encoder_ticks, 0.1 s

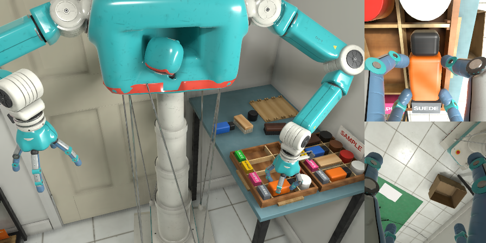R joints 37 70 -35 125 -101 98 146, 355 -332 328, 0 0 -100, 0 100 0, 126, tips 0 -73 123, 72 0 123, 0 72 123, -72 0 123. L joints 18 63 -66 110 45 -61 -69, 261 355 55, 0 0 -100, 58 82 0, 56, tips 0 35 123, 35 0 122, 0 -35 122, -35 0 123. Torso joints 657. Base. Camera 918 -69 864, -79 10 -61, 12 99 0
2464,2846,1644,3472,904,3163,3707,126,0,-73,123,72,0,123,0,72,123,-72,0,123,2249,2770,1301,3300,2559,1353,1265,56,0,35,123,35,0,122,0,-35,122,-35,0,123,657,0,0,2048

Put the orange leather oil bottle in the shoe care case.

2464,2846,1644,3472,904,3163,3706,126,0,-73,123,72,0,123,0,72,123,-72,0,123,2246,2756,1296,3277,2550,1365,1260,41,0,19,118,12,1,115,1,-12,115,-13,1,116,657,0,0,2048
